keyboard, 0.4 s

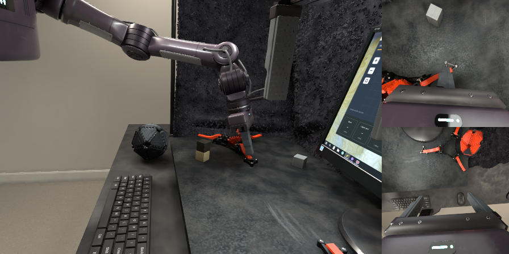R 94 23 165, 0 100 0, 15 0 -99, 110. L 183 252 623, 30 94 -13, -40 0 -92, 0. Camera 286, 1 29 96, 100 -4 0

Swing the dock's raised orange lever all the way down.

L> r21
